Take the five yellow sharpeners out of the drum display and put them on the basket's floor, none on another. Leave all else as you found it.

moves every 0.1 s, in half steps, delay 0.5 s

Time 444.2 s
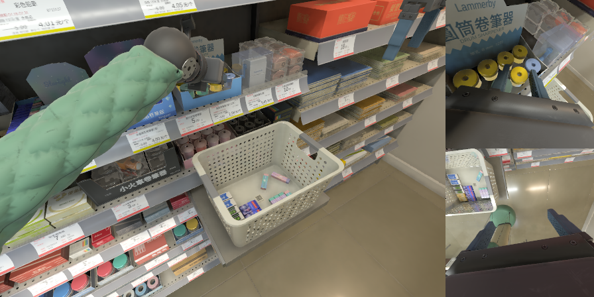C544 R596540371500600499580501560110e707506310 L491556385530553579594500465041e410556236

hold
L500496496500498500500
L501486497504488498500
L501474497506476499500
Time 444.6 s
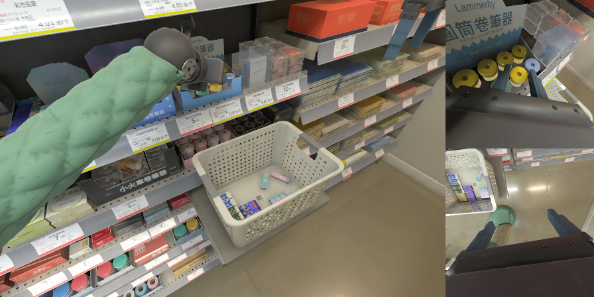C544 R597540371500600499580501560110e707506310 L491556384530552580594500465037e410557236

L500466496506468499500e513472511
L499462494506466499500e518468516
L498464492506468499500e518474517
L496468493504474500500
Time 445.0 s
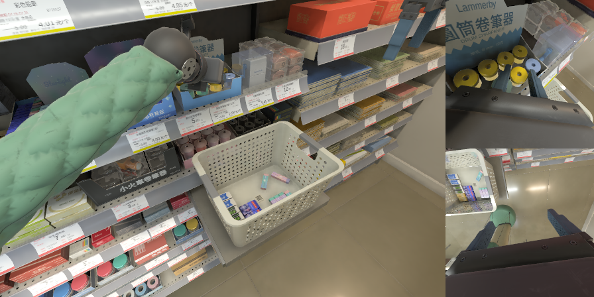C544 R597540371500600499580501560110e707506310 L491556384529552580594500466037e410556236

L495478496503484501500
hold
hold
hold
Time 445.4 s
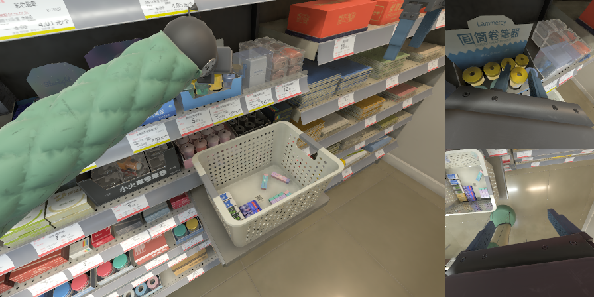C544 R597540371500600499580501560110e707506310 L491549384510548587599500488037e412550236

hold
L512496471497490499496
L524498448496478500509
L536506433493472499500e517476514
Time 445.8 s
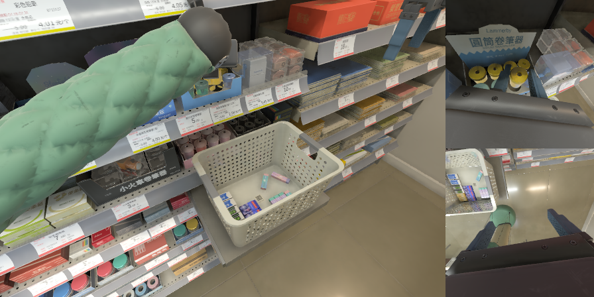C544 R597540371500600499580501560110e707506310 L490546384501547588600500499037e414546238

L547518427488470499500e523474522
L554536428486474499500e527482529
L554550432485480497500e525494530
L557558433485484497500e527502533
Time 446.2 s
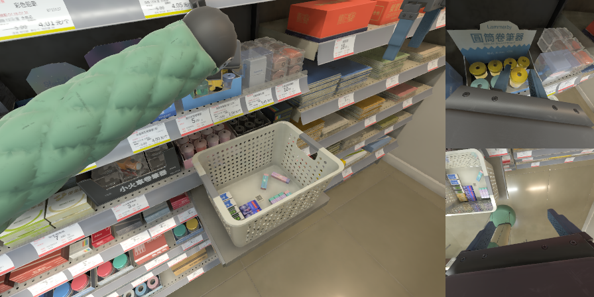C544 R596540371500600499580501560110e707506310 L492546380497548588600500504037e414546238

L557558433486484496500e528506535
L557556433486484496500e529508537
L560556434485486494500e530510538
L559556436485486494500
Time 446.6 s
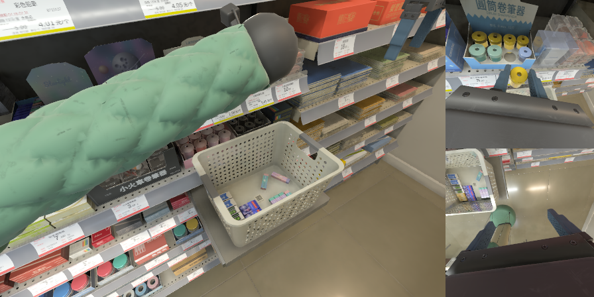C544 R597540371500600499580501560110e707506310 L502552365481555581597500523037e417540240

L560560438485486494500
L551560443485486494500
L543560445485490494500e528528535
L534562450485492492500e520532528
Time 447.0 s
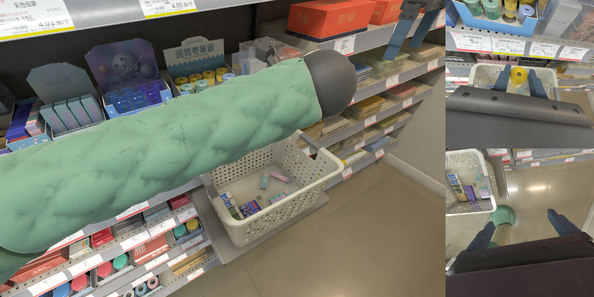C544 R596540371500600499580501560110e706506310 L515565352474563573594500534037e422539246

L524560460484496491500
L517548468478498489500
L513536473474500487500
L512518475471500484500
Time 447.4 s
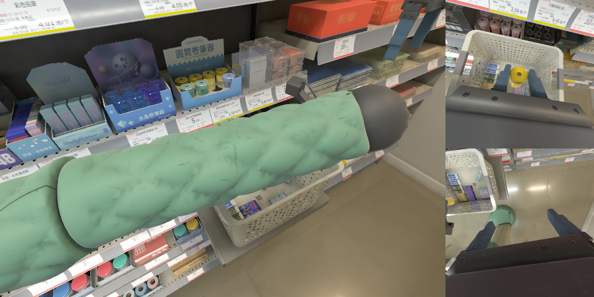C544 R597540371500600499580501560110e706506310 L527578339470571563590500544037e429543254

L511506478468500483500
L509502479469500485500
L509500479469500485500
L506498481474500487500e503518505
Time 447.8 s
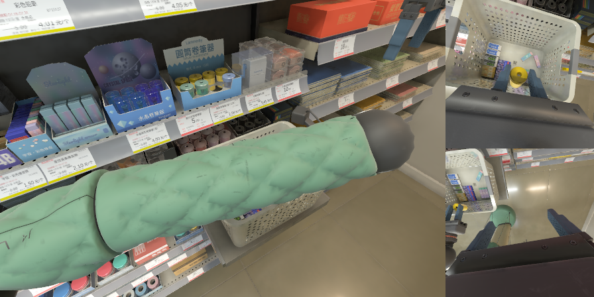C544 R596540371500600499580501560110e706506310 L532591332474582551589500546037e431550258

L503498489480500488500e499490498
L490502515488500495500e504470498
L481502540e506484503
L475510559e510508510
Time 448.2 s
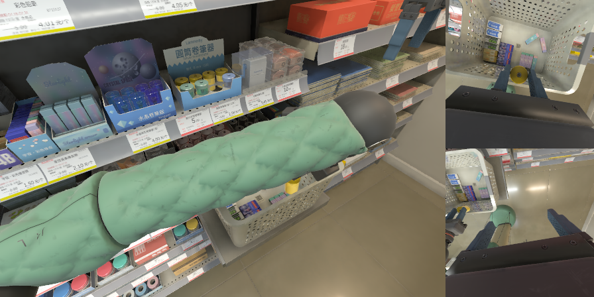C544 R597540371500600499580501560110e707506310 L535593328484594531589500546037e431557259

L473522572502500499500e513524516
L471536573e514530517
L470548571e514534517
L472550565
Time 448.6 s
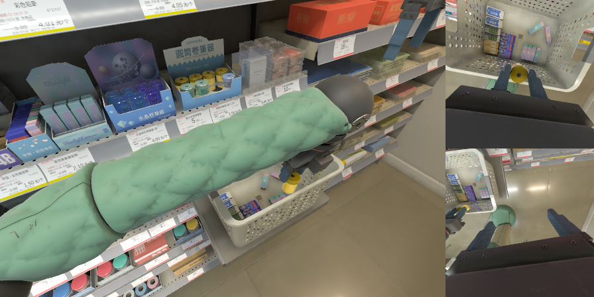C544 R597540371500600499580501560110e707506310 L534594329490598519589500546037e431554259

L473552567
L474552564
L473548560
L479538545
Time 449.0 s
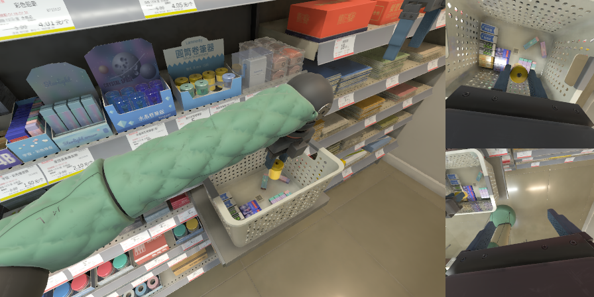C544 R597540371500600499580501560110e706506310 L528600345491598518589500546037e432557261

L488524529
L495508512
hold
hold
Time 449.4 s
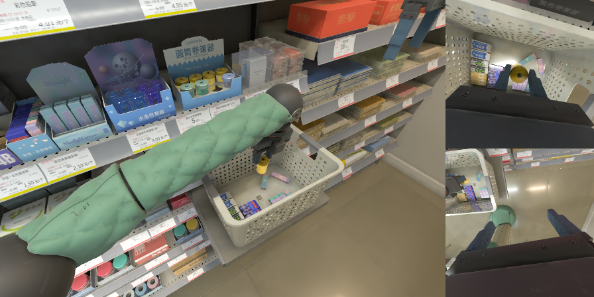C544 R597540371500600499580501560110e707506310 L522612359491598518589500546037e435564264

L501496497
hold
hold
hold
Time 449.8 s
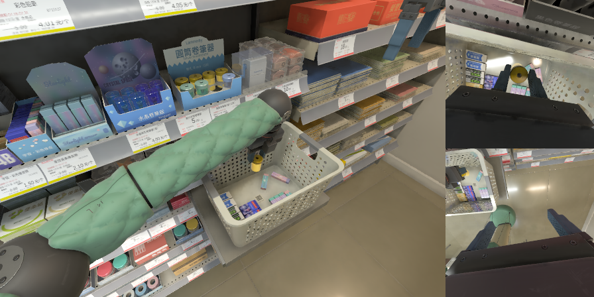C544 R597540371500600499580501560110e707506310 L519617366490598519589500546037e436568266

L499496498
Le512498509
hold
hold
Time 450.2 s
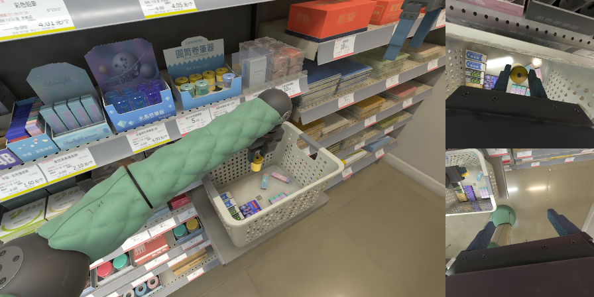C544 R597540371500600499580501560110e707506310 L520617366490598519589500546037e437568266

hold
L499522498502500499500
L497546499504500495500
L497562499506500494500
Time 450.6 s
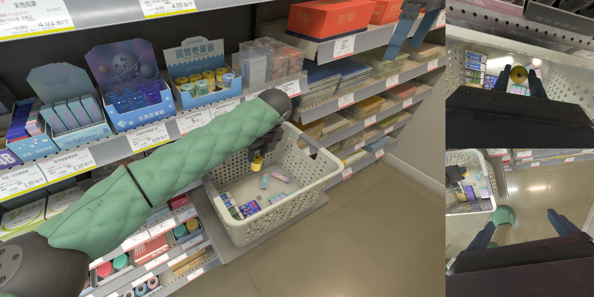C544 R597540371500600499580501560110e707506310 L520617366490598519589500546037e437567266

L498560501506500494500
L500548500e504532503
L501534497
L501524497
